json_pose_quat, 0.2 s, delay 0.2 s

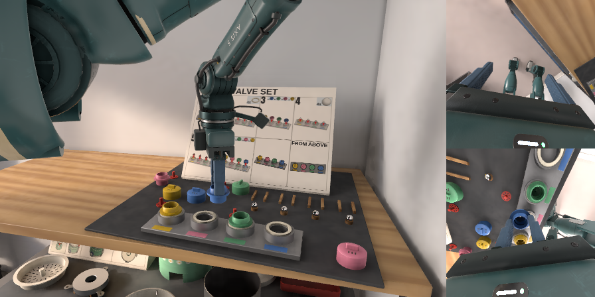R 283 -450 917, 0 1 -100, -99 13 0, 32. L 398 124 1057, 0 0 -100, 0 -100 0, 110. Base. Camera -245 -308 1141, 93 -27 -26, -28 -96 -1
{"right": {"position": [0.283, -0.450, 0.917], "rotation": [0.003, -0.660, 0.752, 0.003], "gripper": 0.032}, "left": {"position": [0.398, 0.124, 1.057], "rotation": [0.001, 1.000, 0.000, 0.000], "gripper": 0.110}, "base": [0.000, 0.000, 0.000]}

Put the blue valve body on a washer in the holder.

{"right": {"position": [0.215, -0.518, 0.916], "rotation": [0.003, -0.656, 0.754, 0.003], "gripper": 0.024}, "left": {"rotation": [0.000, 1.000, 0.000, 0.000]}}
